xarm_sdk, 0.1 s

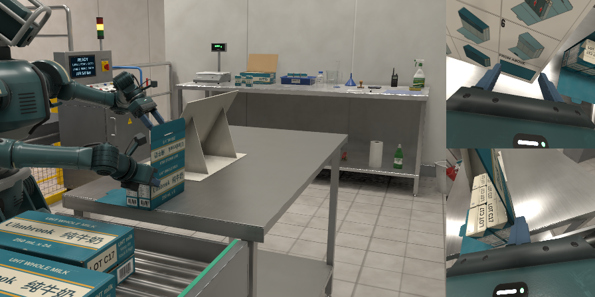R 588 -246 85, 34 79 -50, 92 -39 1, 0. L 488 169 158, 63 -11 -77, -17 -99 0, 78. Base. Camera 945 -1456 471, -13 96 -23, 99 14 0
right.set_servo_cartesian([588.2, -246.0, 84.8, 179.3, -59.8, 67.6])
right.set_gripper_position(0)
left.set_servo_cartesian([487.7, 168.9, 157.7, -179.7, -39.8, -10.0])
left.set_gripper_position(602)
base.move(0.0, 0.0, 0.0)

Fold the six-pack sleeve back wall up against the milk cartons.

right.set_servo_cartesian([598.5, -246.6, 102.8, 179.3, -59.8, 68.1])
right.set_gripper_position(6)
left.set_servo_cartesian([487.9, 169.1, 157.7, -179.8, -39.8, -9.9])
